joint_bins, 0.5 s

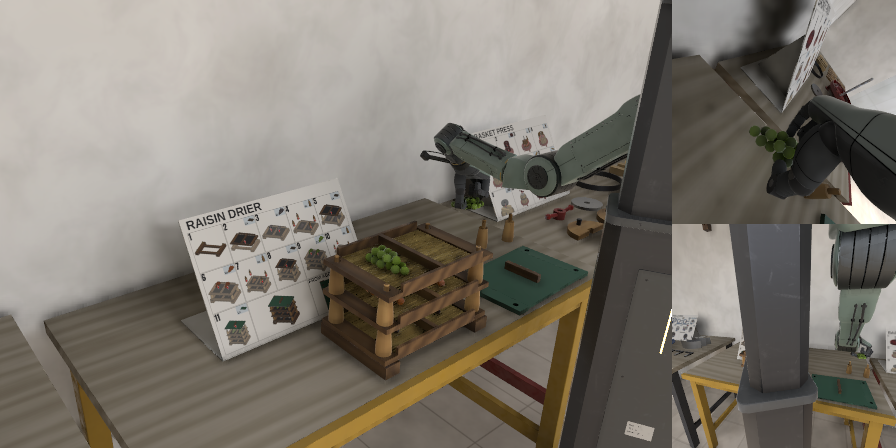R joints -58 41 55 -37 -96 71, 524 485 63, -8 -14 -99, 94 -35 -3, 28, tips 22 23 130, 22 87 131, 8 54 76, -13 51 69. Torso joints 620. Base. Camera -1239 168 782, 84 36 -41, 40 -92 1

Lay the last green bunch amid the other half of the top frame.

128 128 127 128 129 128 29 128 128 128 128 128 128 128 128 128 128 129 127 164 128 128 128
